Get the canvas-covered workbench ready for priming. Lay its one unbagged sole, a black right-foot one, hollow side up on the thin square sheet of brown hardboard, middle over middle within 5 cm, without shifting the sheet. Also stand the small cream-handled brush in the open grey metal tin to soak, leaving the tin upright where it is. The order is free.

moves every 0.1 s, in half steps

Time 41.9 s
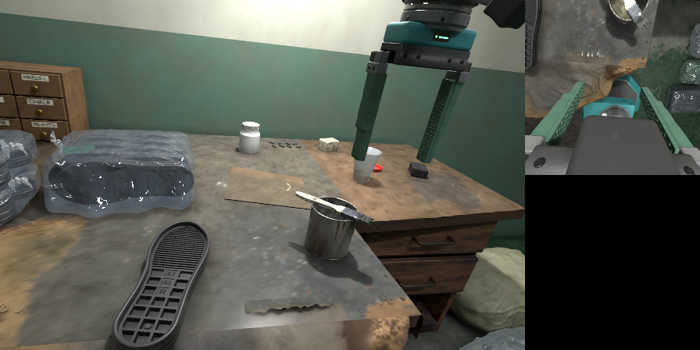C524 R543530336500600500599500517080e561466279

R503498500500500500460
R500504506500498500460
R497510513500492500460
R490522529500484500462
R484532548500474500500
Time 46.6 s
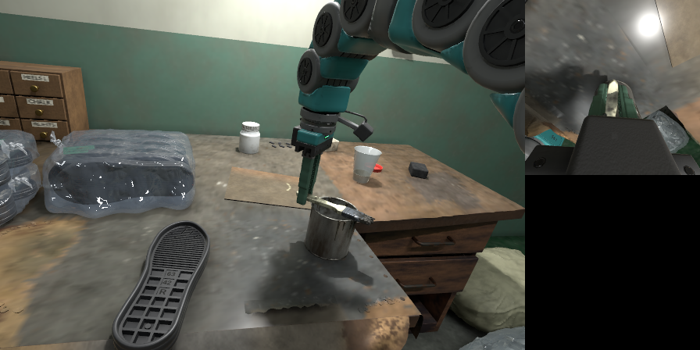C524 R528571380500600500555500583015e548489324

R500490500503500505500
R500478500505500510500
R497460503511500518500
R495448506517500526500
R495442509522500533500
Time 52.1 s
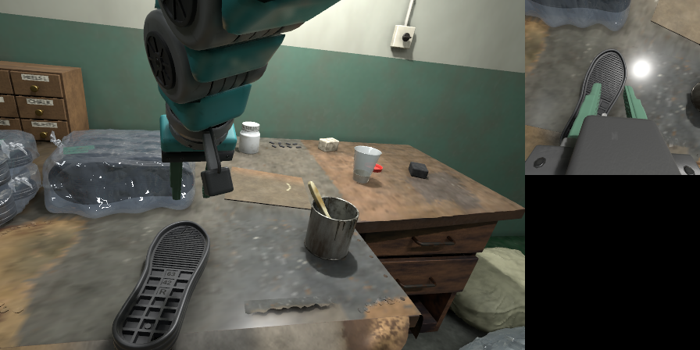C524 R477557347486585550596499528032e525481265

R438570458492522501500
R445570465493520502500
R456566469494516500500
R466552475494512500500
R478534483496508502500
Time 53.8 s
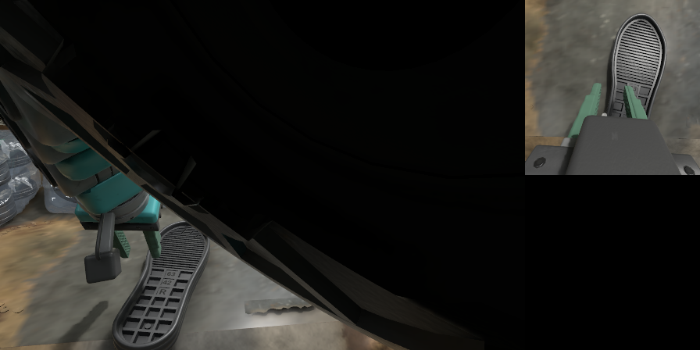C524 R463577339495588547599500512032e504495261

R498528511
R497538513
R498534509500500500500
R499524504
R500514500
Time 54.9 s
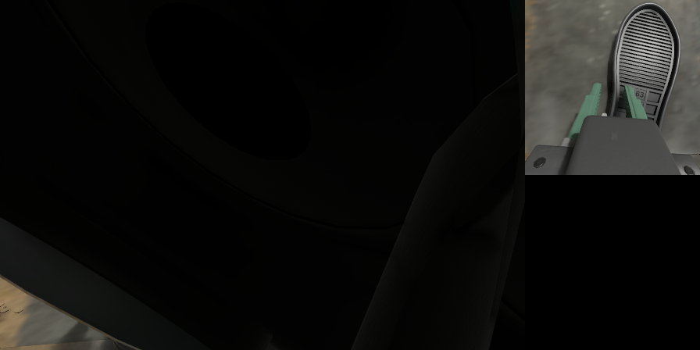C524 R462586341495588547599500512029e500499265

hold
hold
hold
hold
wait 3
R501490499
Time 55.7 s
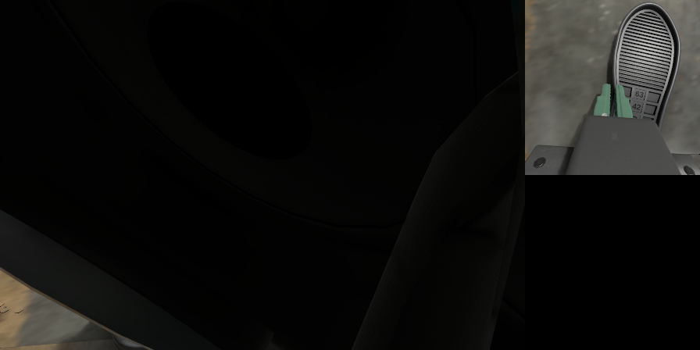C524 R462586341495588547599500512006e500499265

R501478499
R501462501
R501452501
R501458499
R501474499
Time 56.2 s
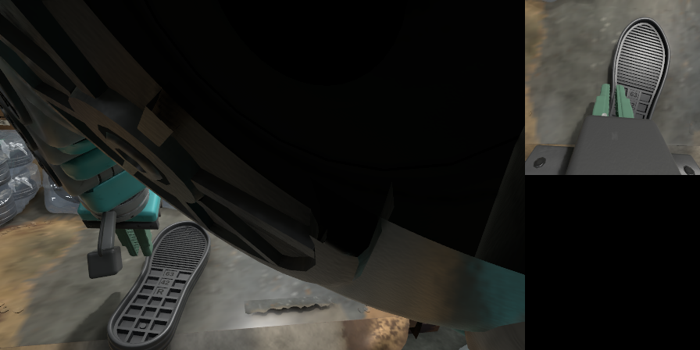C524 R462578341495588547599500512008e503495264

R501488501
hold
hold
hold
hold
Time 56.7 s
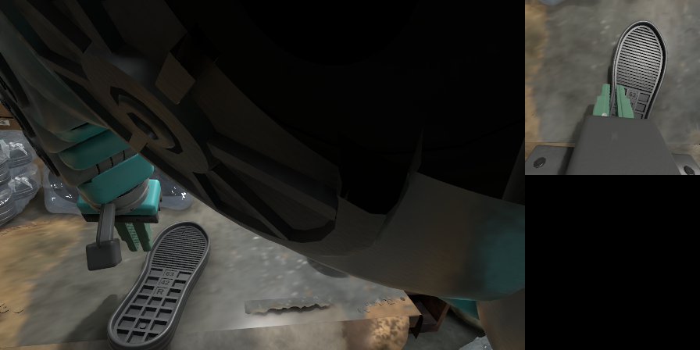C524 R462576342495588547599500512007e503495264

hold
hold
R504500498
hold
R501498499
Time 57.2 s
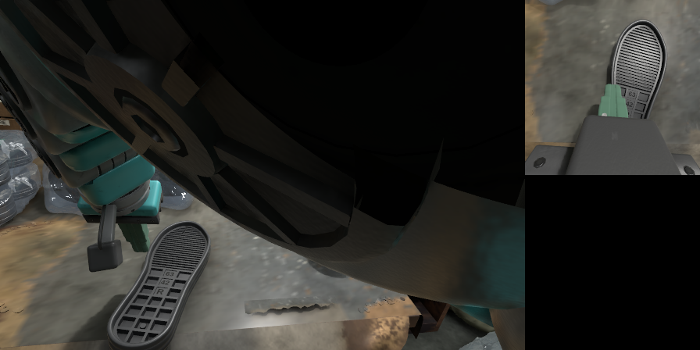C524 R462576341495588547599500512000e503495264

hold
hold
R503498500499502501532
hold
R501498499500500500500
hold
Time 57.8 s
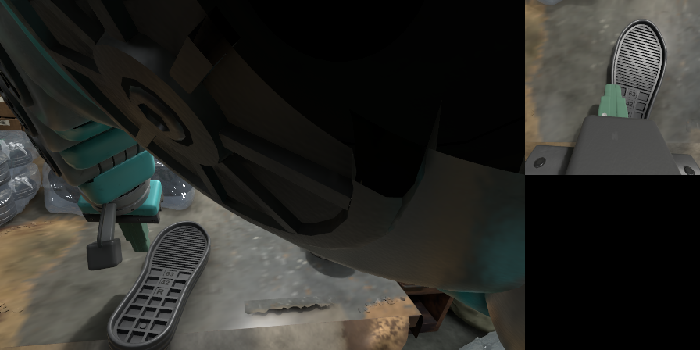C524 R462576341495588546599500511000e503494264

hold
hold
hold
hold
hold
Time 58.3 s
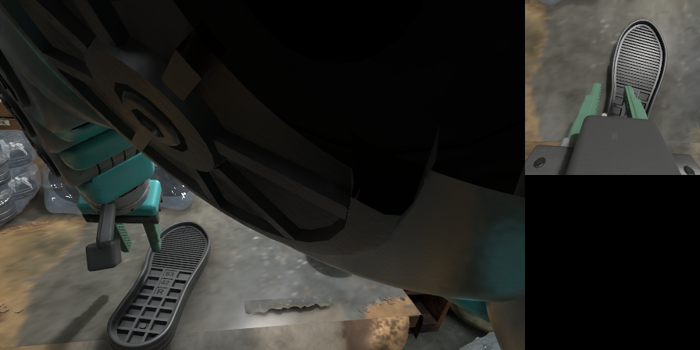C524 R462576341495588546599500511032e503494264

hold
R501504501
R501512501500502500500
R503522500500506500500
R501534499500508500500
R500538500
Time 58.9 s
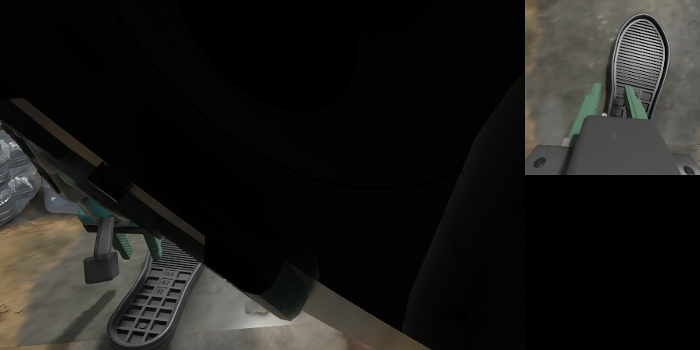C524 R462581341497588547600500507032e501497264

R501530501500502500500
R503518500
R501508499
R499502499
hold
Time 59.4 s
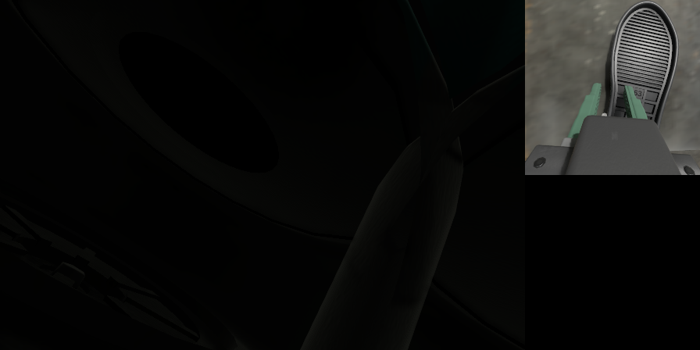C524 R462586342497588546600500506032e499500265

R501498499500500500468
hold
hold
hold
hold
hold
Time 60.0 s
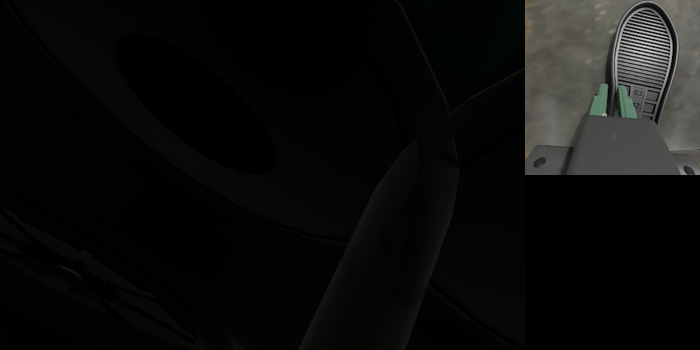C524 R462586341497589546600499507009e499500264

hold
hold
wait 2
R500488500
R501478501
R501462501
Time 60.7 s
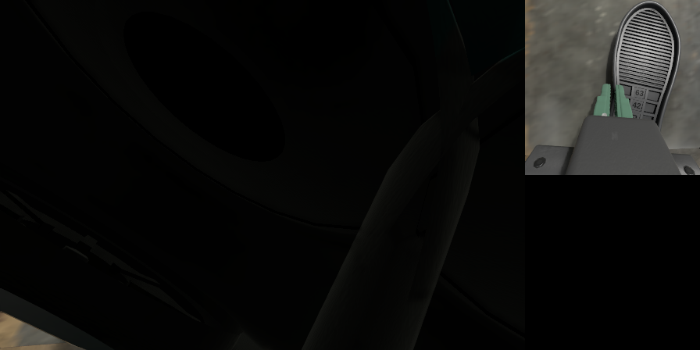C524 R462584342497589546600500506006e500499265

R503452500
R503458500
R503472500
R500486500
R500494500501500501500
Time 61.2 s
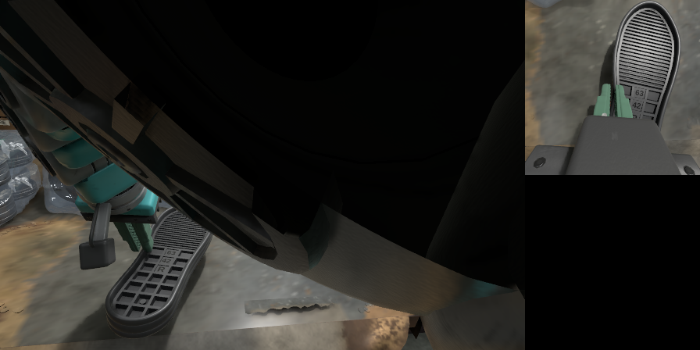C524 R462576342497589546600500506006e502495264

hold
hold
R509496508
R522496520
R541494539
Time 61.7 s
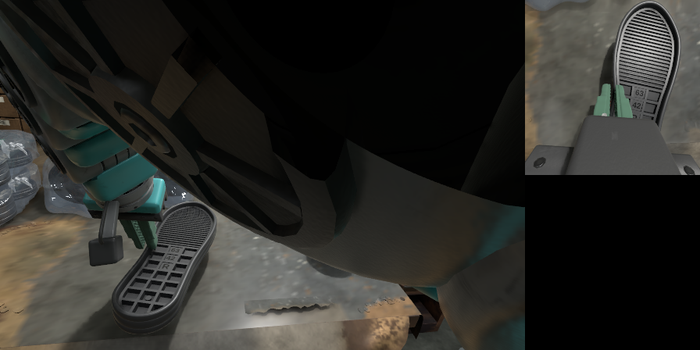C524 R464576344497588547600500507006e503495265

R559494557
R570496572
R570498581
R566498588
R564498591
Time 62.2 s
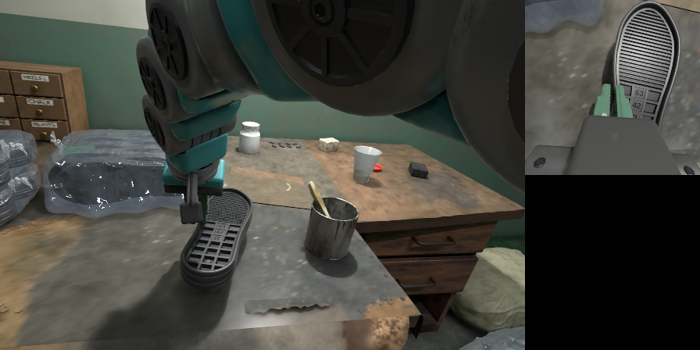C524 R481575364497589546600500507006e513491282

R559496593
R554494596
R548496596
R544498598
R539498601
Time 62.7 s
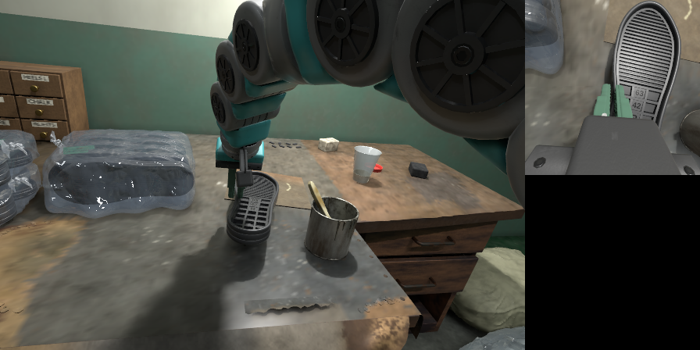C524 R495576390497589546600500506006e521493305

R533494604
R528498605
R525498605
R522504605
R516508602
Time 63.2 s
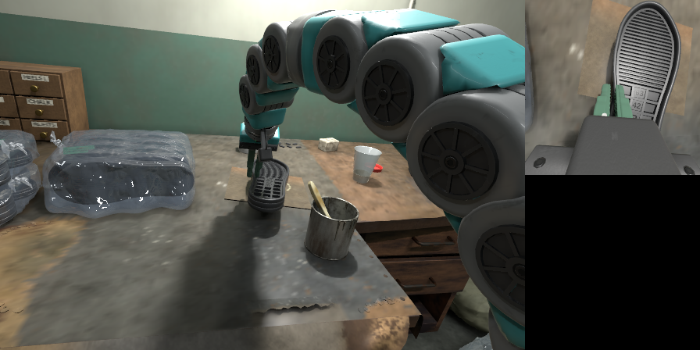C524 R502576416497589546600500506006e528502331

R509526583
R502540558
R499536531
R499526510
R500508500
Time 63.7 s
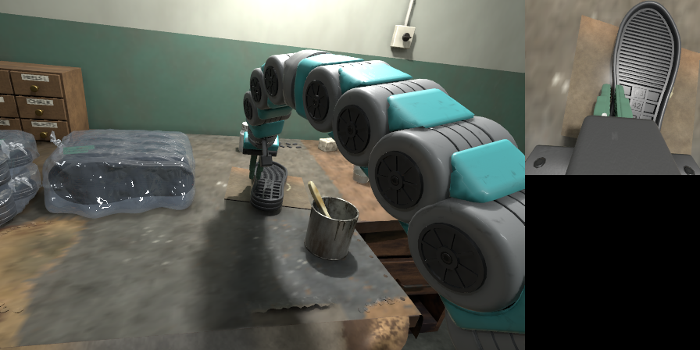C524 R504585433497588547600500506006e529513344

hold
hold
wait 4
R500496500500500500526
hold
hold
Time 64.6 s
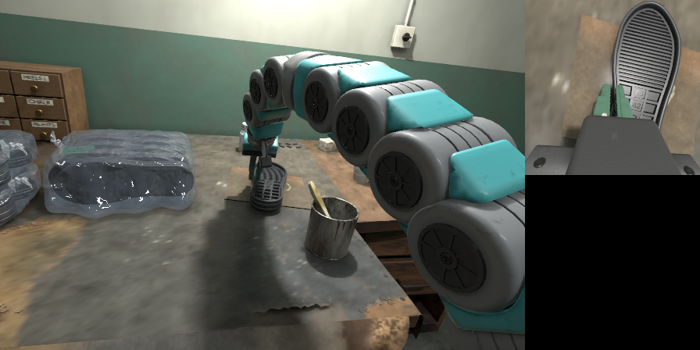C524 R503585433497588547600500506006e528513344

hold
R501498499
hold
hold
hold
R503490497
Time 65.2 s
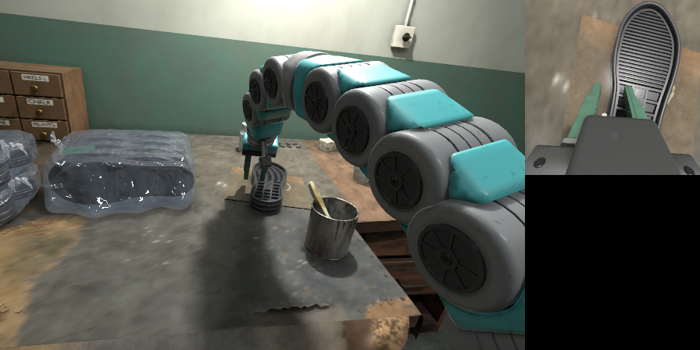C524 R503585433497588547600500506032e528513344

R502478494
R505456488
R507432480
R511416470500500500540
R516418461499500499540
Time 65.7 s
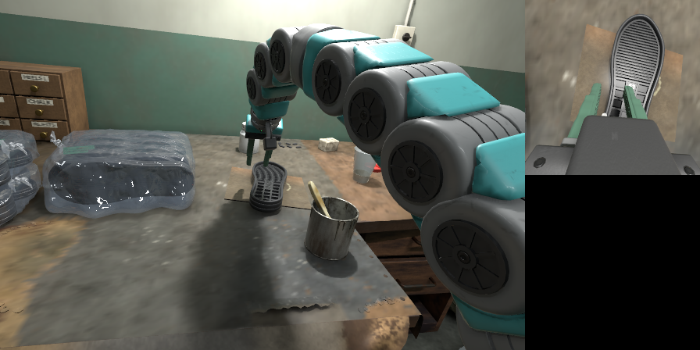C524 R505571429497588547600500506032e530505338

R516434461499500499540
R511452472500500500540
R506476484497500500540
R504492493497500500536
hold
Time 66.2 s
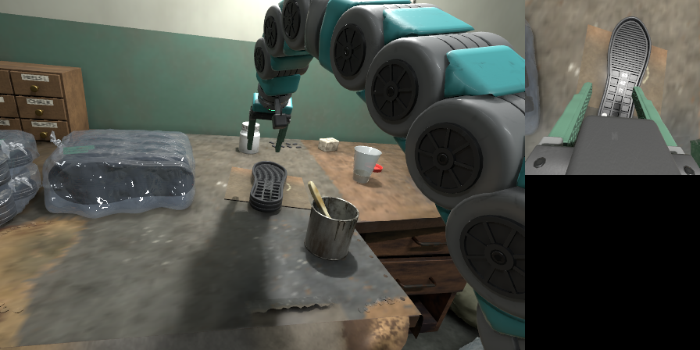C524 R507560423497588546600500507062e532498333

hold
hold
hold
hold
hold
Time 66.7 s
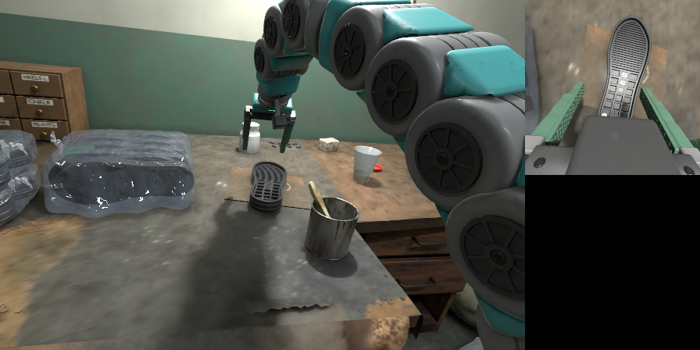C524 R507561423497589546600500507080e532498333

hold
hold
hold
hold
hold
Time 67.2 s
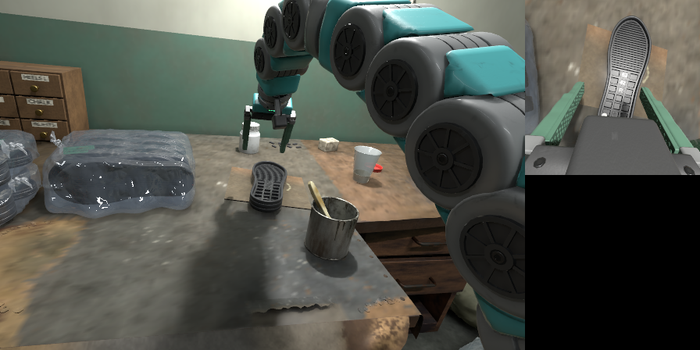C524 R507561423497589546600500507080e532498333

done
